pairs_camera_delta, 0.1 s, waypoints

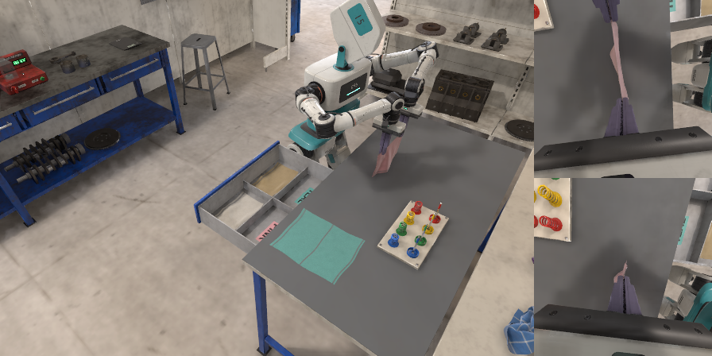R 530 -123 1684, 3 74 68, -77 -42 49, 2. L 645 -215 1780, 2 74 67, -77 -42 49, 2. Base. Camera 2052, -2 -74 -67

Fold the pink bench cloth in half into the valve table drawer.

R: position x=+3 y=-14 z=-9 rotation rx=+0.1 ry=-0.7 rz=-0.4 grip=-1 | L: position x=-1 y=-15 z=-6 rotation rx=+0.3 ry=-1.0 rz=-1.2 grip=-1 | base forward=+0 left=+0 turn_left=+0.0
